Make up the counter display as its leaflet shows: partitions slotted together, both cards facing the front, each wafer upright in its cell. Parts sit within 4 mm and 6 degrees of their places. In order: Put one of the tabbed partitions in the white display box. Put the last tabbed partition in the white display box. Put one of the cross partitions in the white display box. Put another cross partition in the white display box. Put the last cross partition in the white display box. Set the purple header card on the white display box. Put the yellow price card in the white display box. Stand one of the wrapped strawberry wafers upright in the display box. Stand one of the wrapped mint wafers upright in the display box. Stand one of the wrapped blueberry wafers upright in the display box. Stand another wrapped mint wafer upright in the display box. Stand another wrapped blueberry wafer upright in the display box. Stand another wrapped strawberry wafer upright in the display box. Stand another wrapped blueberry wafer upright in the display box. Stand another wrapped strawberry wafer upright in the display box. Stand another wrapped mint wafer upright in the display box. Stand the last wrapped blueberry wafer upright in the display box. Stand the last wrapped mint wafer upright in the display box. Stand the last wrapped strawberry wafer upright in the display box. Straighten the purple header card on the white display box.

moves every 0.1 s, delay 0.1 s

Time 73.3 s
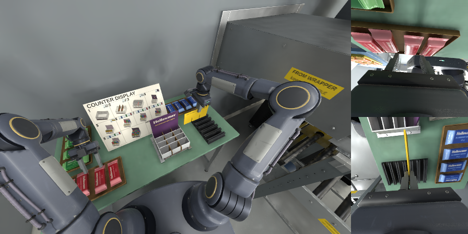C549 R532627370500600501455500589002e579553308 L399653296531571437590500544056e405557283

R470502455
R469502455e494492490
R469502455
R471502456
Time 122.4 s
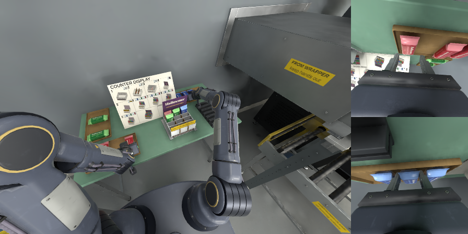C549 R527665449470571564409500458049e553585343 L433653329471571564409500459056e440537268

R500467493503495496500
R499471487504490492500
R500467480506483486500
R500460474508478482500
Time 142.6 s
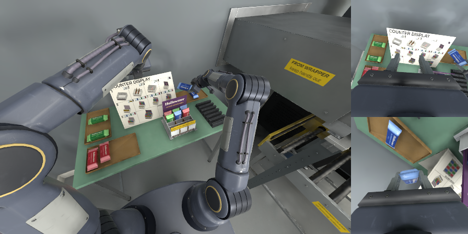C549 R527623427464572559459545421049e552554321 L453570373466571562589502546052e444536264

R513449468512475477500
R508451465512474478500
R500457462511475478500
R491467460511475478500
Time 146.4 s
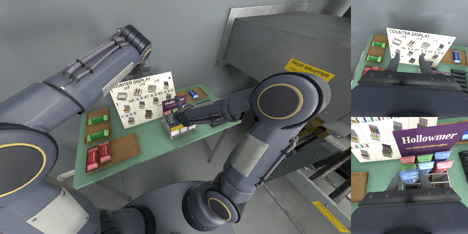C549 R494634368469571564591502542049e552537293 L453570373466570562589502546052e444536264

R500515498501497501500
R500512498501498501500
R500509499500498500500
hold
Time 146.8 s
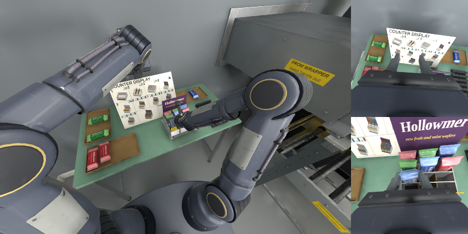C549 R494642368467570563589502545049e553540300 L453570373466570562589502546052e444536264

R499500499
hold
hold
R500499499500500500510
R500499499500500500503
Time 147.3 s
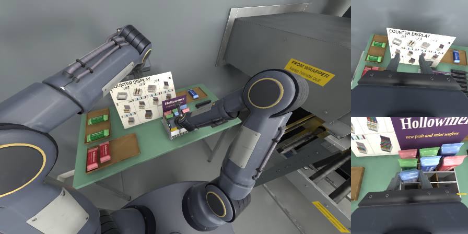C549 R494643368466571562589502546049e553540301 L453570373466570562589502546052e444536264

hold
hold
R500497499
R500489499
R500481499
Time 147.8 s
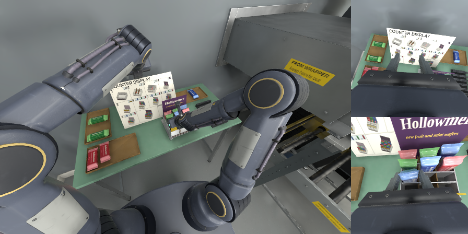C549 R494643368466571562589502546052e553540301 L453570373466570562589502546052e444536264

R500476499
R500476499e492489474
R500477499e492491476
R500478500501501499500e501495483
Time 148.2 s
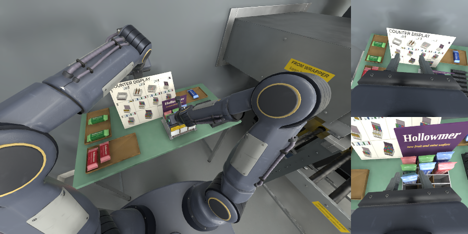C549 R494633368466571562589502546052e551536291 L453570373466570562589502546052e444536264

R501474500501503498500
R502467500501504497500
R500460498500502498500
R499457498499499501500
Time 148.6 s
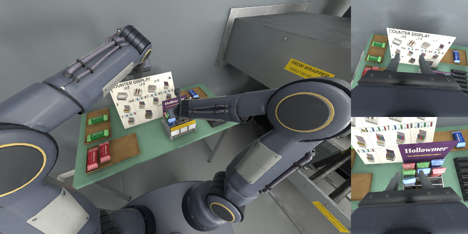C549 R495621368470570564590500543052e556535284 L453570373466571562589502546052e444536264

R499463498499497502500
R499476498500497502500
R498488499500498501500
R499496499
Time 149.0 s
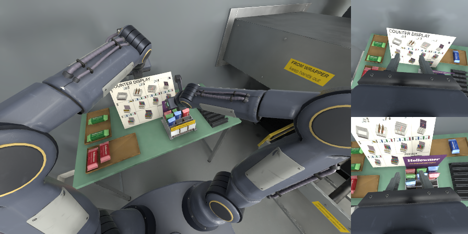C549 R495607368467571563589501545052e564535278 L453570373466570562589502546052e444536264

hold
hold
B501501499
B507506494
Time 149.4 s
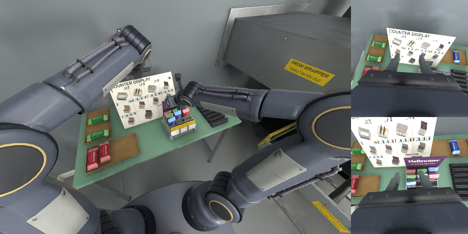C549 R494605368466571562589502546052e564535278 L453570373466571562589502546052e444536264

B519515485
B530524476
B537530470
L497501501 B538531470
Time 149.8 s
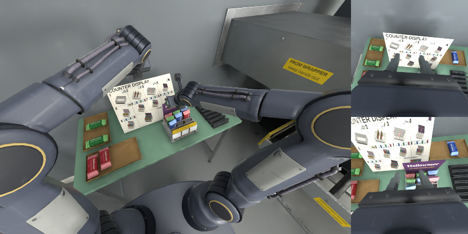C549 R494605368466570562589502546052e563535279 L453569373466570562589502546052e443536265

B533527473
B523519480
B511509491
hold
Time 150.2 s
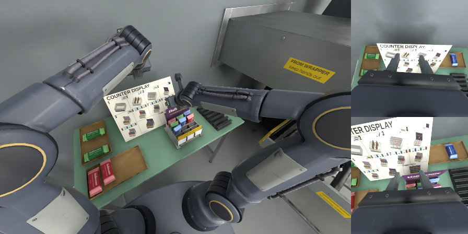C549 R495606367467571562589502546052e566535277 L453570373466571562589502546052e446536263

hold
hold
hold
hold
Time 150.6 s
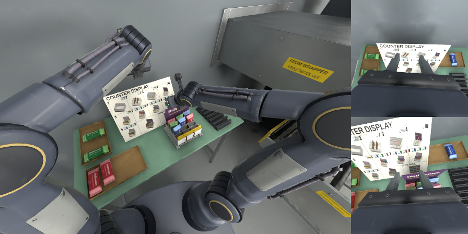C549 R494605368466571562589502546052e564535278 L453570373466570562589502546052e444536264

hold
hold
R510493502 L494509491496500498500
R521486507 L486519482492500495500
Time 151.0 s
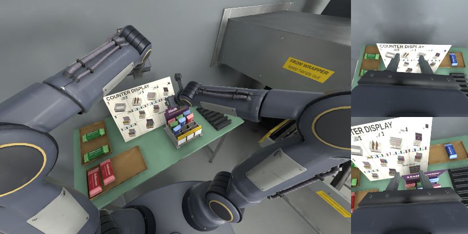C549 R495605368466571562589502546052e564535278 L453570373466571562589502546052e444536264

R533479511 L480529473488500492500
R540474513 L476536466484499490500
R545472514 L473540462482499489500
R546471515 L472541462481500489500
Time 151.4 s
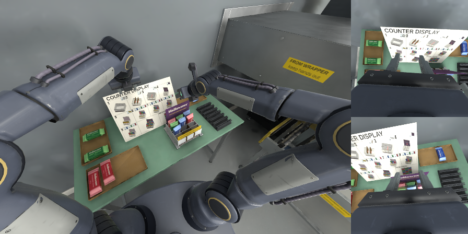C549 R510596374466571562589502546052e570537273 L443584361476586545588501547052e436535260

R547470516 L471542461481500489500
R547470516 L472541461481499489500
R548470516 L471541459481499489500
R547470515 L472540459481499489500
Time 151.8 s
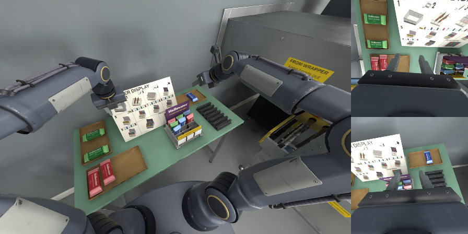C549 R531583381466571562589502546052e573537269 L431603344491598518588499547052e427535256

R542473514 L472539460481499489500
R537477512 L472539460480499489500
R527483509 L472539461480499489500
R518488505 L472539461481499489500
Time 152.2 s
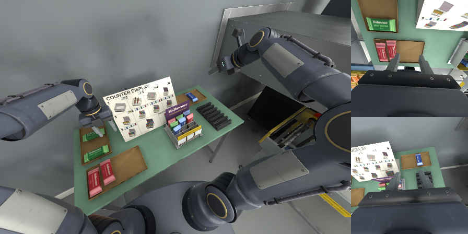C549 R549572387466571562589502546052e571537272 L419621327508599489587498549052e422537258

R509494502 L471538460481500489500
L471538460481500490500
L471538460481499490500
L472536462481499490500
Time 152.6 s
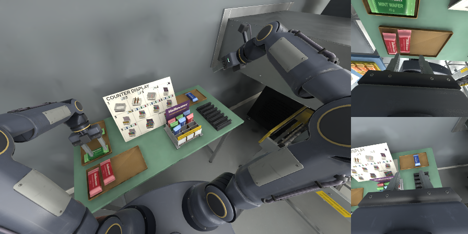C549 R553570388466571562589502546052e570536274 L406638309524589462587498550052e415543268

L475531466483500491500
R500499499 L478527470485500493500
L485519479490500495500
L492510488495500497500
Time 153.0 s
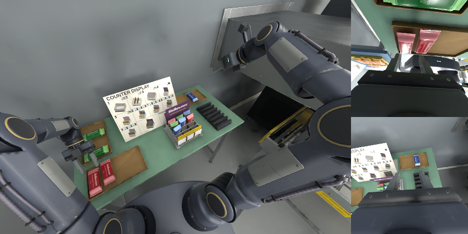C549 R553570388466571562589502546052e570536273 L396652296535573442586499551052e407554280

L496504494497500499500
hold
hold
hold
hold
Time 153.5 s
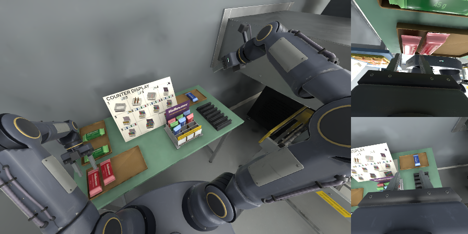C549 R552570388466571562589502546052e570536274 L394653294536570439586500551052e404557283

hold
hold
L501499500
hold
L501500499
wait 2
